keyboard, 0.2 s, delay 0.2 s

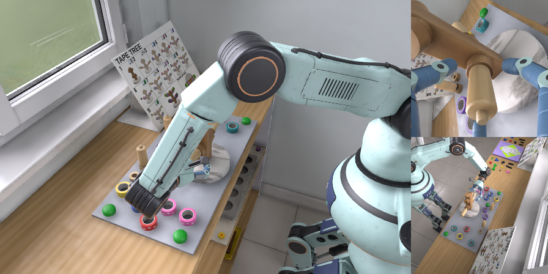R -37 601 653, 37 33 87, -3 94 -34, 62, tips 0 -39 146, 33 20 146, -34 20 146. Base. Camera 708, 0 63 78, 100 1 0

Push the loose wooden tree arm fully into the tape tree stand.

> a5 r4 s11
